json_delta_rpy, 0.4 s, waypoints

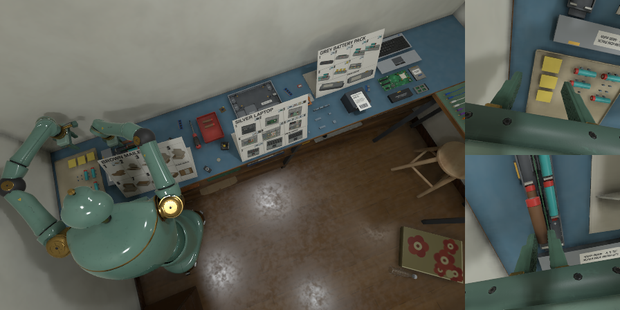R 569 -10 98, 0 0 -100, -100 -1 0, 17. L 618 190 170, 0 0 -100, -100 1 0, 61. Base. Camera -100 -482 1354, 29 -8 -95, -33 -94 -2

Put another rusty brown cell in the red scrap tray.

{"right": {"position": {"x": -8.0, "y": -147.0, "z": 0.7}, "rotation": {"roll": -0.3, "pitch": 0.4, "yaw": 0.0}, "grip": 0.08}, "left": {"position": {"x": 0.1, "y": 0.3, "z": -0.1}}, "base": {"forward": 0.0, "left": 0.1, "turn_left": 0.0}}
